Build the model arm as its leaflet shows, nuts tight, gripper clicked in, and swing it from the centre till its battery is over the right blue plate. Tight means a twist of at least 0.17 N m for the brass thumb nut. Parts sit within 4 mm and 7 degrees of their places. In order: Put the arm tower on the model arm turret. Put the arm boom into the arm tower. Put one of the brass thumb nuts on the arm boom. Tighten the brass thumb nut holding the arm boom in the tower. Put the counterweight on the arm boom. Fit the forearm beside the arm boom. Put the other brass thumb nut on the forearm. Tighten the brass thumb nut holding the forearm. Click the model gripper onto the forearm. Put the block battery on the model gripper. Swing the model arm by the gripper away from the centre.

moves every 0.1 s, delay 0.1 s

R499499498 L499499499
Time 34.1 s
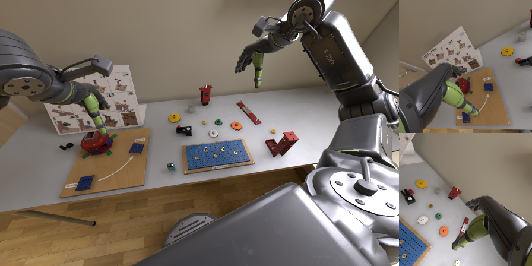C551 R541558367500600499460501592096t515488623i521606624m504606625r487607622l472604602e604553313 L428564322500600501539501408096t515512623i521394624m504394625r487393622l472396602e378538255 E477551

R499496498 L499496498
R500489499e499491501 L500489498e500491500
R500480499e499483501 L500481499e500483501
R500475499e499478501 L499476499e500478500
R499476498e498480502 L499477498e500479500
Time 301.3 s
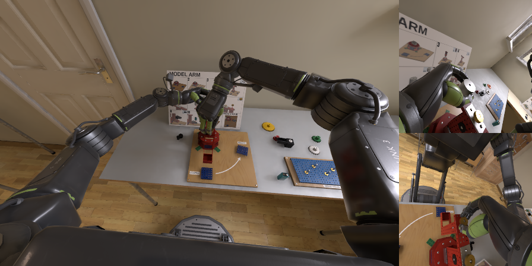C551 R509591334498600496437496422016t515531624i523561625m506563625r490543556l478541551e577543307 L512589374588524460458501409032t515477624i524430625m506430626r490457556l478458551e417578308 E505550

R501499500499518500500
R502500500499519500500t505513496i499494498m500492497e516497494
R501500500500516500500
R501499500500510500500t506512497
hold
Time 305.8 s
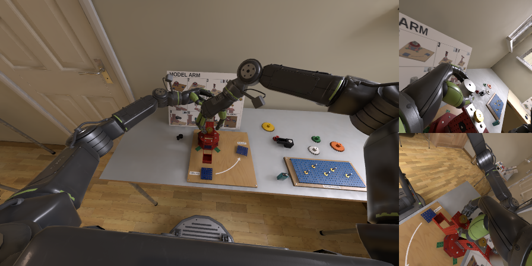C551 R509591335497600496402497479036t515521624i524573625m506573625r490541565l479539559e593540300 L511590374588524460458501409038t515480624i524426625m506427626r490457556l478458551e416578308 E505550

Lt500508500m500493499r500502507l501502506
Lr500500504l500501504
Lr500500504l500500503
Lr500500502l500500502
Lr500500502
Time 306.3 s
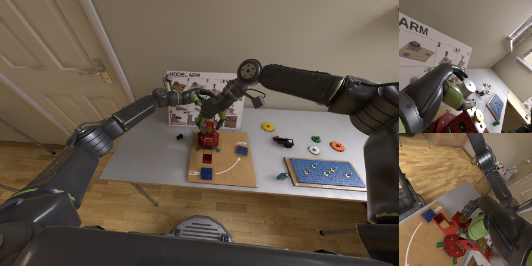C551 R509591335497600496402497479036t515521624i524573625m506573625r490540566l479539559e593540300 L511590374588524460458501409061t515491625i524416625m507416625r490459563l478460557e416578308 E505550

hold
L499498499r500501501l500500501
Lr500501501
Lr500501501
hold
L500499498
hold
R502490498500501500500 L500491499
R504475499501502500500e503486496 L500476499
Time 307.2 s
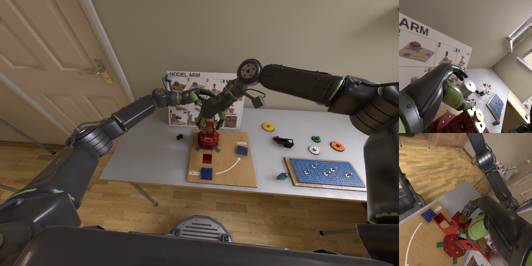C551 R509591335497600496402497479036t515521624i524573625m506573625r490540566l479539559e593540300 L511589374588524460458501409061t515491625i524416625m507416625r490460566l478461559e416578308 E505550

R514472500503508500500 L495464495501500502500
R531483502506517500500 L485459488502501505500
R542496503508522500500 L475465482503502507500
R543506504509523500500e537496466 L469481477504503509500
R542512504509523499500e531496467 L465494476505504510500
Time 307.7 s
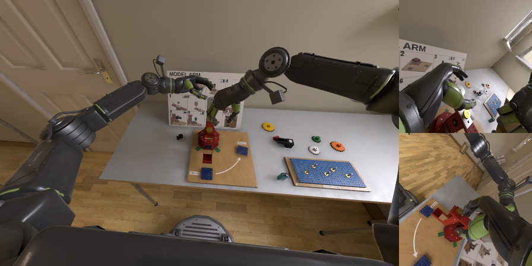C551 R521582336498600505400498501036t515521624i524573625m506573625r490540566l479539559e605533290 L505573370586530460457501410061t515491625i524415625m507416625r490460566l478460559e406567307 E505550

R540513505508522498500e526498469 L463498476505504510500
R540513505508522497500e522499471 L463498476505504510500e471485481
R540512505508523497500 L464498476505504509500e473485479
R540512504507523496500 L465498475506504509500
R540513504507522495500 L465498475506504510500
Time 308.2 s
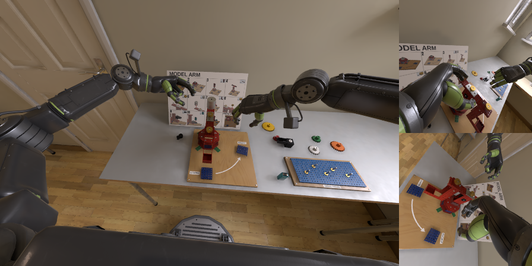C551 R544590340507598520410498543036t515521624i524573625m506573625r490540566l479539559e619532273 L485572358576550459452501412061t515491625i524415625m507416625r490460566l478460559e389558297 E505550

R540513505507523495500 L464498475505504510500
R539513506506523494500 L465498476505503509500
R540513506505523493500 L465498475506503509500
R540513507505523493500 L465498475506504510500
R540513507505523493500 L464498475506504510500
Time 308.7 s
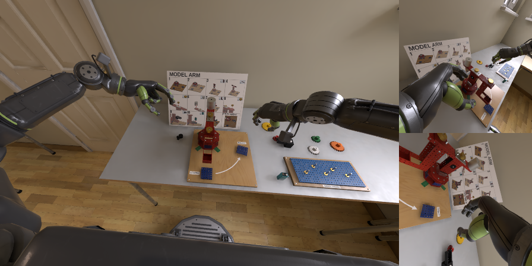C551 R567597344526594523436499576036t515521624i524573625m506573625r490540566l479539559e625536264 L465573345564567461447501415061t515491625i524415625m507416625r490460566l478460559e377554282 E505550

R540513507504523492500 L465499475506504509500
R540513507503523492500e498504506 L466499475506504509500
R539513507503522492500e496502509 L466499476506503509500
R540513508502523491500 L464498475506503509500
R540513508501523491500 L465498474506504509500
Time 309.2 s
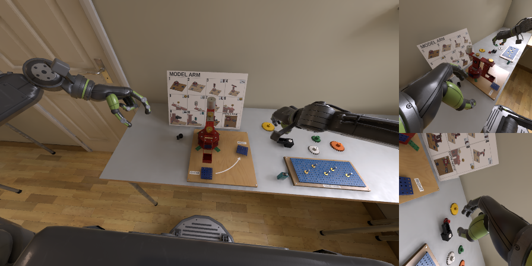C551 R590605348547587514474499596036t515521624i524573625m506573625r490540566l479539559e625539265 L445573332548581467442501419061t515491625i524415625m507416625r490460566l478460559e368549265 E505550

R538513507500522492500 L466499475506504509500
R536513507500520492500 L466499475507504509500
R530510506500517493500 L465499475507503509500
R521506503499512495500e493501512 L465499474506503508500
R513504501499507497500e494499509 L465499474506504508500e499497463
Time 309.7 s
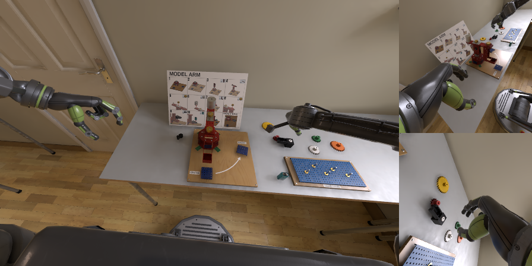C551 R610611351561579492512500599036t515521624i524573625m506573625r490540566l479539559e621542273 L425573319531592476437501422061t515491625i524415625m507416625r490460566l478460559e365545245 E505550

R509503501500505498500 L466499474507504509500
R506502501500504499500 L466499474507503509500
L466499475507503508500
L466500475507503508500
L466500474507503508500
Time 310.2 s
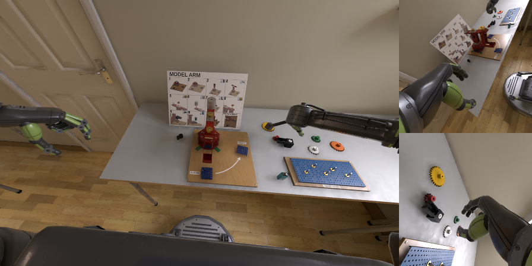C550 R615613352563577486522500598036t515521624i524573625m506573625r490540566l479539559e619543277 L405574305515598487432501426061t515491625i524415625m507416625r490460566l478460559e367544224 E505550

L469499477507503507500
L476499482505503506500
L484500488503502504500
L490500492502501503500
L493499494502500502500
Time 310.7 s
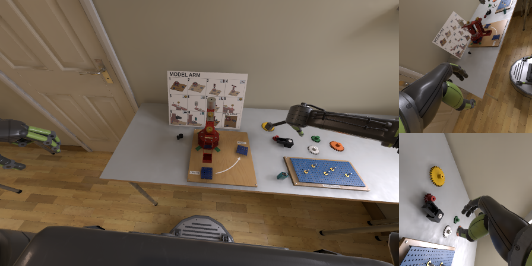C550 R615613352563577486522500598036t515521624i524573625m506573625r490540566l479539559e619543277 L390574296503600498429501430061t515491625i524415625m507416625r490460566l478460559e371545210 E505550

L494499495502500502500
R501499499 L496499496
L498499497
hold
hold
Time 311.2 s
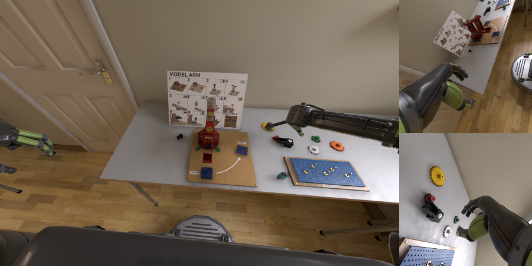C550 R615613352563577486522500598036t515521624i524573625m506573625r490540566l479539559e619543277 L386574293500600500429501430061t515491625i524415625m507416625r490460566l478460559e373545207 E505550

hold
hold
hold
R501500500 L501500500
hold
L501499500
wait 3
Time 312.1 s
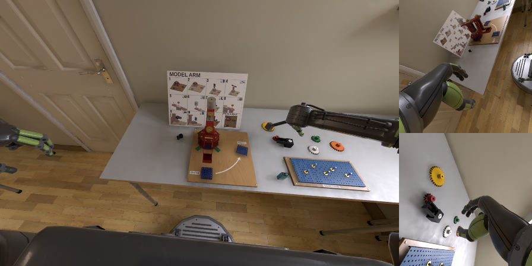C550 R615613352563577486522500598036t515521624i524573625m506573625r490540566l479539559e619543277 L386574294500600500429500430061t515491625i524415625m507416625r490460566l478460559e373545207 E505550

Rt500496501i500505501m500496498
Rt500486502i498516502m499483487
Rt500475501i496526500m499472467
Rt500472498i495525497m500478459
Rt500480497i494517496m501490466
Ri495508498m501498485
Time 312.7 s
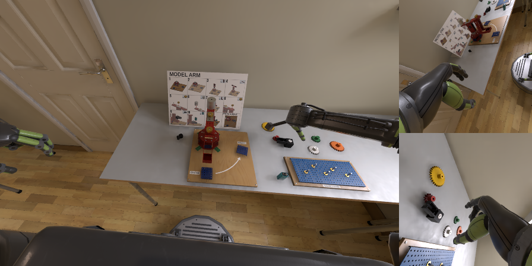C550 R615613352563577486522500598063t515494625i519601625m506544586r490540566l479539559e619543277 L386574294500600500429500430061t515491625i524415625m507416625r490460566l478460559e373545207 E505550

Rm500499494
Rm500500497
R500501500t500505501i500495501
R500510500t500511501i500488501
R500520499t500515501i500488501
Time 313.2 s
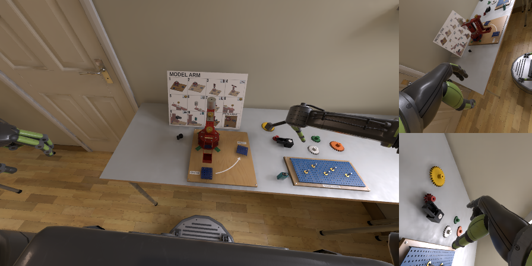C550 R615614352563577486522500598066t515491624i515600625m506543575r490540566l479539559e619543277 L386574294500600500429500430061t515491625i524415625m507416625r490460566l478460559e373545207 E505550

R501526499t500513500i500491499
R501527499t500512500i500491499
R501522499t500506500i500495500
R500515499t501521499i501480499m500500497r500501498l500500498
R500507499t500507500i500492500m500500499r500501500l500499500
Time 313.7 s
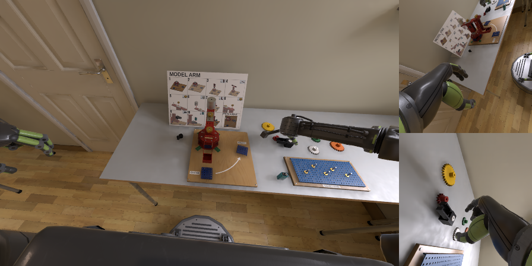C550 R615627352563577486522500598039t515510624i515585625m506544574r490540566l479539559e617549280 L386574294500600500429500430061t515491625i524415625m507416625r490460566l478460559e373545207 E505550

Rt501520497i501480497m500500498r500500498l500500498
Rt499491500i499509500m500500502r500500501l500500501
R501499500
Rr500500502
Rt500495500
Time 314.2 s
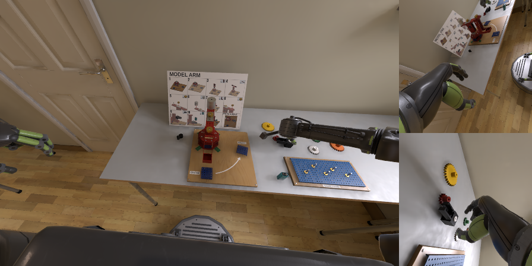C550 R615628352563577486522500598033t515514624i515581625m506543574r490541565l479539559e617550280 L386574294500600500429500430061t515491625i524415625m507416625r490460566l478460559e373545207 E505550

hold
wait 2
R501510501500499500500e496503505
R501520502e494507507
R501521501e494508507
R500516499e497508503
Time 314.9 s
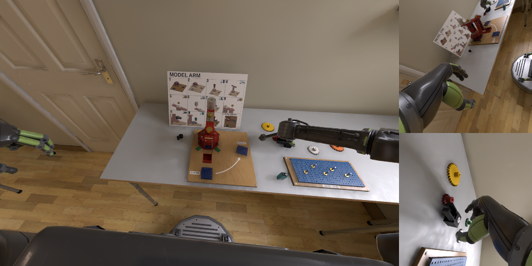C550 R616633353563576486521500598037t515511624i515583625m506544575r490540566l479539559e615552282 L386575294500600500429500430061t515491625i524415625m507416625r490460566l478460559e373545207 E505550

R500508499e498505502
hold
hold
hold
Rt500507500i500494500
hold
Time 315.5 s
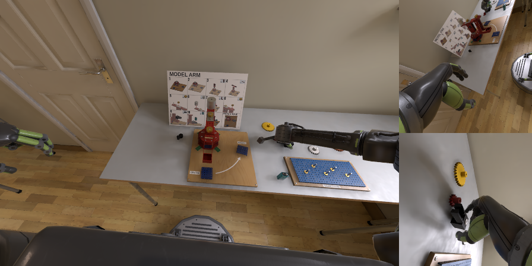C550 R615637353563577487521500598037t515511624i515583625m506544575r490540566l479539559e614554283 L386574294500600500429500430061t515491625i524415625m507416625r490460566l478460559e373545207 E505550

hold
Rt500504500i500495500
hold
Rt500503500i500495500
Rt500503500i500496500
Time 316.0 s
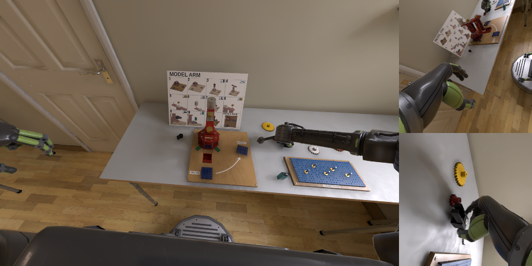C550 R615637353563577486521500598024t515519624i515574625m506543574r490540566l479539559e614554283 L386574294500600500429500430061t515491625i524415625m507416625r490460566l478460559e373545207 E505550

Rt500504500i500496500
Rt500504500i500496500
Rt500504500i500496500
Rt500501500i500499500
Rt501514497i502486497m500500498r500500498l500500499
Rt503528491i504472490m500500497r500500497l501500497
Rt504537485i506463484m500500497
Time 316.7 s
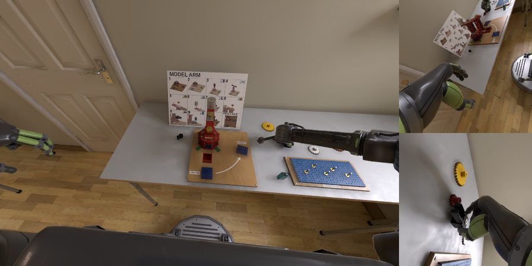C550 R615637353563577486521500598017t515524624i515569625m506543573r490540565l478539559e614554283 L386574294500600500429500430061t515491625i524415625m507416625r490460566l478460559e373545207 E505550

Rm500500497r500500497l501501497
Rt504538484i507463483m500500497r500500497
Rm500500497r500500497l500500498
Rm500500497r500500497l500500498
hold
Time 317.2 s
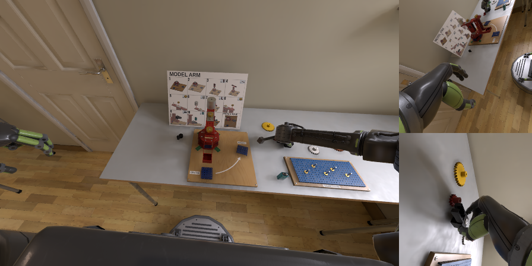C550 R615637352563577486521500598015t515526624i515569625m506544568r490540561l479540555e614554283 L386574294500600500429500430061t515491625i524415625m507416625r490460566l478460559e373545207 E505550

R500491499m500500497r500501497l500501498
R498476499500499500500
R488462496500494500500m500500497l500501498
R473455490500488500500m500501498r499501498
R460457485500482500500e511478484
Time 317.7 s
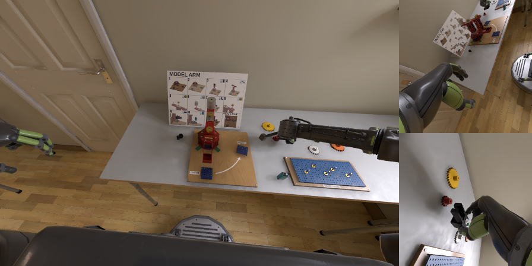C551 R611625351564577491514500599015t515526624i515569625m506544564r490541557l478541552e617549280 L386574293500600500429500430061t515491625i524415625m507416625r490460566l478460559e372545207 E505550

R451463482500478500500e508480487
R446467482500476500500e507484489
R446469482499475501500e503487492
R446468482499475501500e502486494
R446469481499475500500e501486497
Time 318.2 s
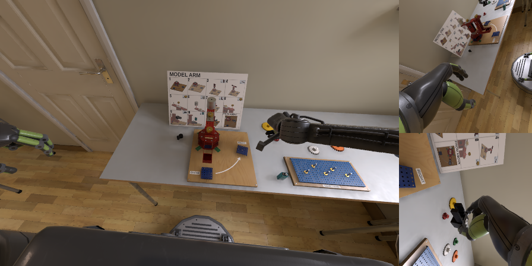C550 R584606344561577518471500596016t515526624i515569625m506545563r490542556l478541551e621540273 L386574294500600500429500430061t515491625i524415625m507416625r490460566l478460559e373545207 E505550

R445467482500475500500e498483501
R445469482499475501500e494482504
R447469482499475501500e493480504
R447469482499475501500e491478506
R447469482499475500500
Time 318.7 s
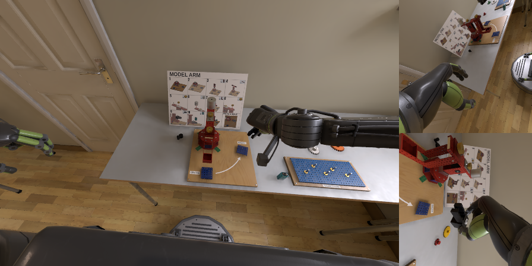C550 R553589335546578543431500572016t515526624i515569625m506545563r490542556l478541551e619531274 L386574294500600500429500430061t515491625i524415625m507416625r490460566l478460559e373545207 E505550

R447468483499475500500
R447469483499475501500
R447470483499474501500e481475509
R448481484499474501500t503537484m500501499r500502500l500501500e478480513
R449501485499476501500e476494522
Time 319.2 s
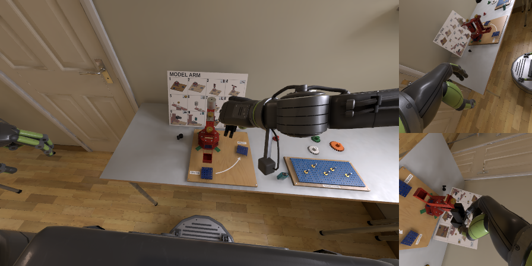C550 R523573326521578559405501532016t515526624i515569625m506545563r490542556l478541551e611518279 L386575294500600500429500430061t515491625i524415625m507416625r490460566l478460559e373545207 E505550

R460526489499481501500e479512528
R478549494499489501500e487533529
R493560498500495501500
R500561500
R501554500
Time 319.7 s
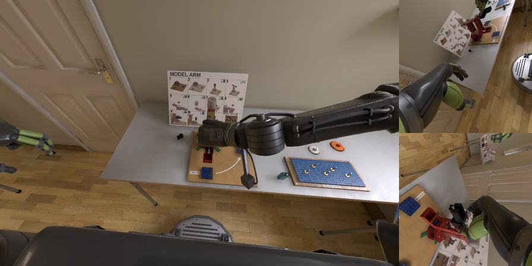C550 R508594322506579561400501508016t515526624i515569625m506545562r490543556l478542551e602528293 L387574293500600500429500430061t515491625i524415625m507416625r490460566l478460559e373545207 E505550

R501544499
R501532499
R501521499
R501512499e498509501
Re497499502
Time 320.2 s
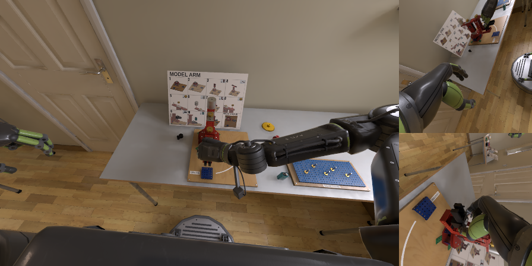C550 R508613322506579561400501508016t514526624i515569625m506545562r490543556l478542551e601548296 L387574294500600500429500430061t515491625i524415625m507416625r490460566l478460559e373545207 E505550

hold
hold
hold
hold
R501503499498501500500
R501507500497501501500
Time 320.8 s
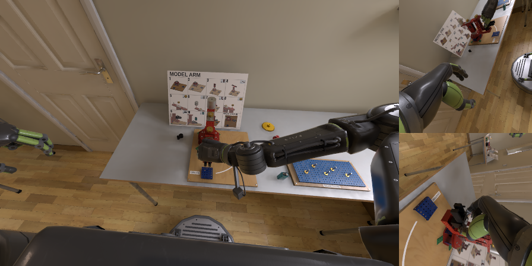C550 R508613322506579561400501508016t514526624i515569625m506545562r490543556l478542551e601548297 L387574294500600500429500430061t515491625i524415625m507416625r490460566l478460559e373545207 E505550

R501509500498501501500
R501510499
R501511499
R501510500
hold
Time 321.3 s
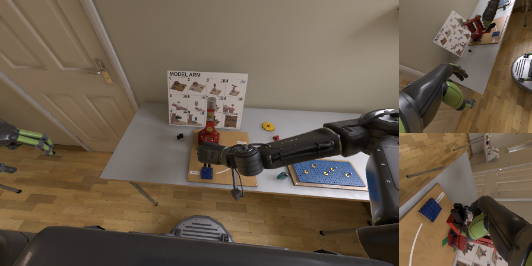C550 R508619322506580559400500510016t514526624i515569625m506545562r490543556l478542551e600552297 L387574294500600500429500430061t515491625i524415625m507416625r490460566l478460559e373545207 E505550

R501501499
hold
hold
R501503500
R501507500
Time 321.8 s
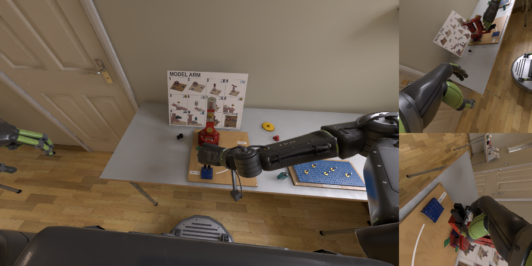C550 R508620322506580559400500510016t514526624i515569625m506545562r490543556l478542551e600553297 L387574294500600500429500430061t515491625i524415625m507416625r490460566l478460559e373545207 E505550

R501510500
R501510500
R501512500
R501514501
R502513501
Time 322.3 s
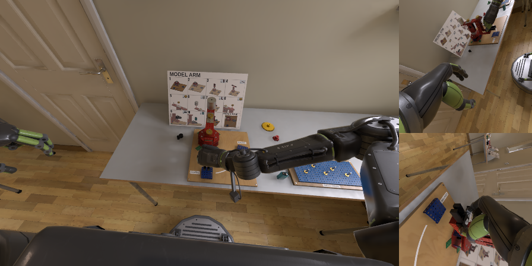C550 R507623322506580560400500510016t513526624i514569625m506545562r490543556l478542551e600557297 L387574294500600501429501430061t515491625i524415625m507416625r490460566l478460559e373545208 E505550

R502512501
hold
hold
R502506501
R502500501
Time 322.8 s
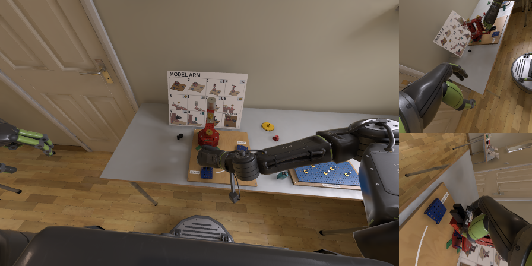C550 R507624322506579561401499510016t512525624i514569625m506545562r490543556l478542551e600558297 L386574294500600501429501430061t515491625i524415625m507416625r490460566l478460559e373545208 E505550

R502495501
R502491501
R502489500
R501489500
R501493500
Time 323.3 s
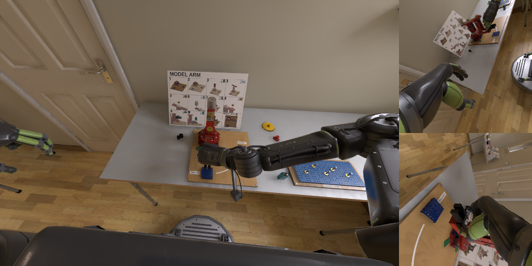C550 R508620322506581559401500510017t514525624i515569625m506545562r490543556l478542551e601554296 L387574294500600500429500430061t515491625i524415625m507416625r490460566l478460559e373545207 E505550

hold
hold
R501501499
R501505499
hold
R501502500
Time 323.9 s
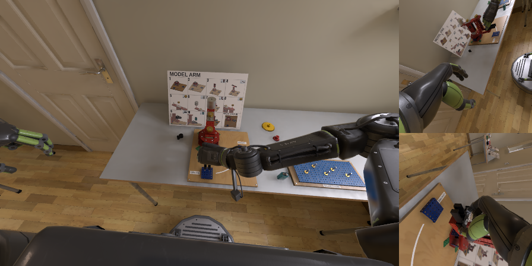C550 R508620322506580559400500510017t514525624i515568625m506545562r490543556l478542551e601554296 L387574294500600500429500430061t515491625i524415625m507416625r490460566l478460559e373545207 E505550

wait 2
Rt502529490i505471490
Rt501510498i502490498
Rt500499500i500501500
Rt500497500i500503500
Rt500496500i500505500
